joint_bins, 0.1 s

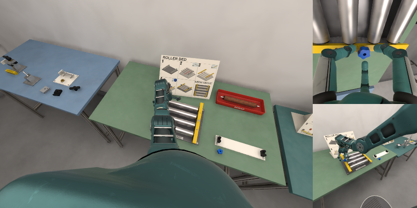R joints -21 40 48 -18 -69 -135, 563 176 88, -23 9 -97, -91 34 25, 49, tips 0 -33 153, 28 16 152, -28 16 152. Torso joints 828. Base. Camera 96 27 861, 52 21 -83, 37 -93 0

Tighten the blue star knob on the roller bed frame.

129 127 129 146 134 85 85 128 128 128 128 128 128 128 128 128 128 128 128 128
